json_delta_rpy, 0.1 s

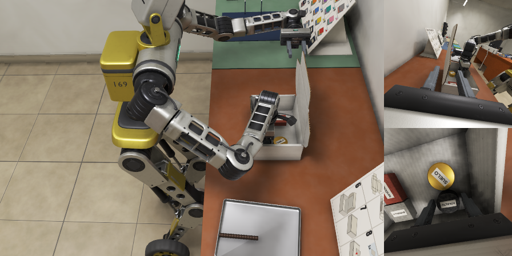R 398 -51 23, -1 0 -100, 1 -100 0, 62. L 519 229 201, 1 -100 -9, -100 -1 -1, 40. Base. Camera 298 -1066 1221, -11 67 -74, 99 8 -7

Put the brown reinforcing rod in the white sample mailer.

{"right": {"position": {"x": 0.6, "y": -0.8, "z": 12.7}}}
